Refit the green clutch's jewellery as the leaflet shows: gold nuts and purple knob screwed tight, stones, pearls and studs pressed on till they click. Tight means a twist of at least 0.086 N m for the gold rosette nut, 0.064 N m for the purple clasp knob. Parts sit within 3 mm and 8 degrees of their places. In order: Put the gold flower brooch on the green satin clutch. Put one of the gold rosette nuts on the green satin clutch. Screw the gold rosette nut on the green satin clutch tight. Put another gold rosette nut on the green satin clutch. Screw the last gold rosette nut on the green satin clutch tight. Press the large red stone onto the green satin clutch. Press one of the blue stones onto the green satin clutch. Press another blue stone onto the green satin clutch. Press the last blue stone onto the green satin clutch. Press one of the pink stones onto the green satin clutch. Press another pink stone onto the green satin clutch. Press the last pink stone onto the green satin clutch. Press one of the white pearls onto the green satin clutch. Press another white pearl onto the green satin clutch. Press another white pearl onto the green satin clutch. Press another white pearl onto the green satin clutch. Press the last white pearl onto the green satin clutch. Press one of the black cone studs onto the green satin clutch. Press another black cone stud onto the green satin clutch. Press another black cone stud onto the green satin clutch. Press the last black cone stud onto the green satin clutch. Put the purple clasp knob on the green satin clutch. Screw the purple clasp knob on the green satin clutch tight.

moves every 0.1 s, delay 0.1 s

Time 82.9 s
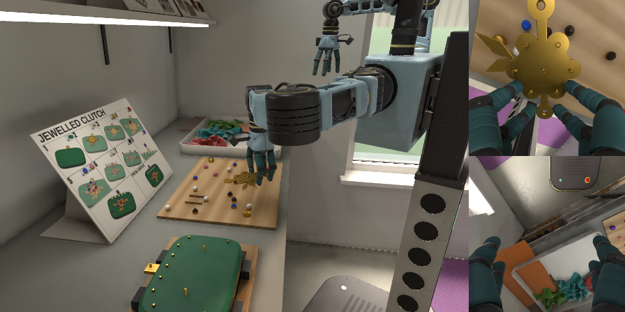C522 R588540578500600499438499422112t519434631i519566631m481566631r481434631e664483566 L517600461505600501473500596047t519528631i519464632m481479632r481516632e524537386

L487497472500489501500
L487498473500489500500
L488498473499489500500
Re500499500 L488499472499489500500e523502486
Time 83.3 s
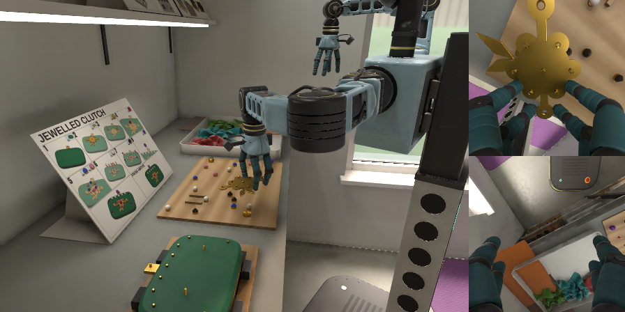C522 R588540577500600499438499422112t519434631i519566631m481566631r481434631e664484566 L513599452505600502461500592047t519528631i519464632m481479632r481516632e533538379

L488498472499488500500
L488498472500488500500
L489498472500488500500
L489498472500489501500
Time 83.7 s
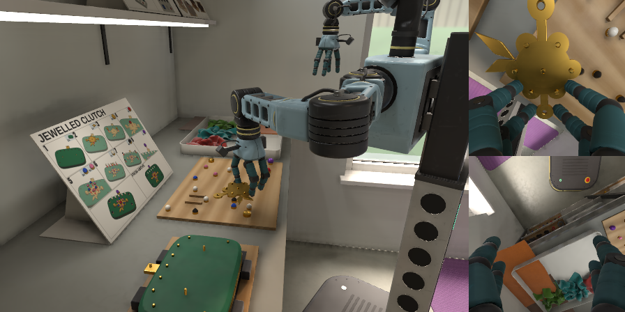C522 R588540577500600499438499422112t519434631i519566631m481566631r481434631e664484566 L509599443505600502449500586047t519528631i519464632m481479632r481516632e540538375

L489498471499489501500
L489498471499489501500
Re500499500 L489499472499488500500e517502494
L489499472500488500500
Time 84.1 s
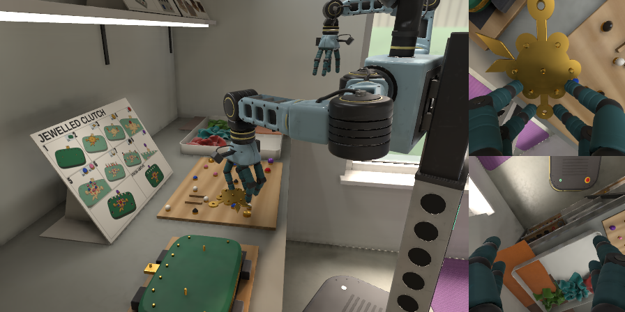C522 R588540578500600499438499422112t519434631i519566631m481566631r481434631e664484566 L505598434504600503439500579047t519528631i519464632m481479632r481516632e547538371

L490500472500488500500
L490500472500489500500
L490500472499489500500
L490499471499489500500
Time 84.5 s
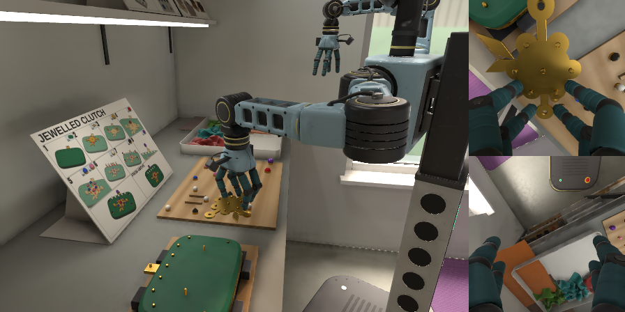C522 R588540577500600499438499422112t519434631i519566631m481566631r481434631e664483566 L501598425504600504429500570047t519528631i519464632m481479632r481516632e553538370

L490499471499488501500e513502498
L490500471499488501500
L491500471500489501500
L491501471500489500500
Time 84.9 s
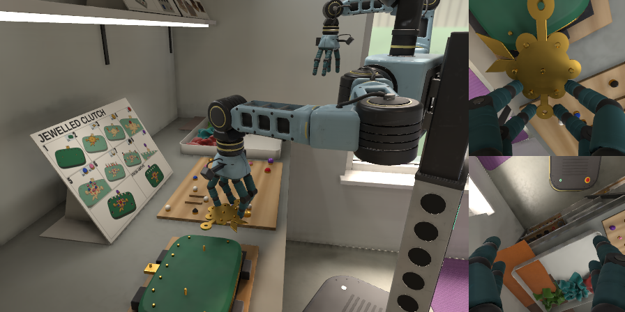C522 R588540577500600499438499422112t519434631i519566631m481566631r481434631e664483566 L497598415503600504420500560047t519528631i519464632m481479632r481516632e557538369

L491500471500489500500
L491499472499488500500
L491498472499488501500e506502499
L492498472499488501500
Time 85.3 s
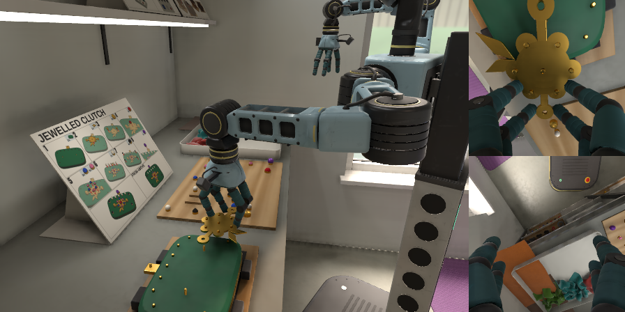C522 R588540577500600499438499422112t519434631i519566631m481566631r481434631e664483566 L494599406503600504413501550047t519528631i519464632m481479632r481516632e560538368

L492498471499489501500
L491499471500489500500
L490499471500489500500
L491500472500489500500
